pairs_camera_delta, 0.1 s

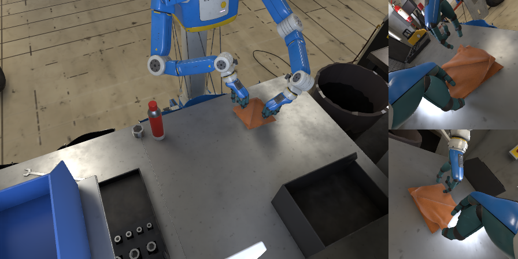R 210 -123 1237, 1 58 81, 68 59 -43, 24, tips 15 19 125, 15 74 125, 7 44 74. L 363 -70 1247, 4 56 83, 92 -35 19, 24, tips 15 -19 124, 15 -74 125, 7 -43 74. Base. Camera 999, -1 -58 -82

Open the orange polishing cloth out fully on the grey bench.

R: position x=+0 y=+0 z=+0 grip=+1 thumb thumb_x=+0 thumb_y=+0 thumb_z=+0 index index_x=+0 index_y=+0 index_z=+0 middle middle_x=+0 middle_y=+0 middle_z=+1 | L: position x=-3 y=+3 z=+2 grip=-1 thumb thumb_x=+0 thumb_y=+0 thumb_z=+0 index index_x=+0 index_y=-1 index_z=+0 middle middle_x=+0 middle_y=+0 middle_z=-1 | base forward=+0 left=+0 turn_left=+0.0
